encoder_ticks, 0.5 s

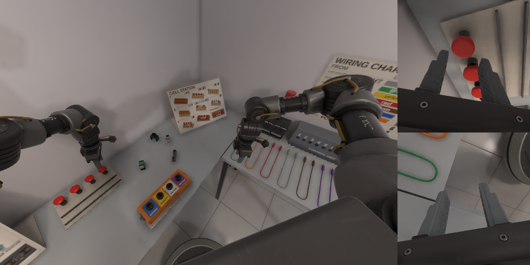R joints 94 49 -116 114 -68 -7 83, 451 -338 872, 1 0 -100, -94 34 0, 40. L joints 92 19 -128 56 -68 13 -134, 637 350 855, -2 20 -98, -99 -10 0, 40. Torso joints 754. Base. Camera 128 -24 1452, 67 -21 -71, -29 -96 0
3121,2602,733,3344,1274,1974,2995,40,3092,2263,594,2686,1278,2197,522,40,754,0,0,2048

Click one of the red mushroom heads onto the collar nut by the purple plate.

3120,2601,733,3343,1274,1974,2994,40,3050,2252,580,2641,1310,2193,510,49,754,0,0,2048
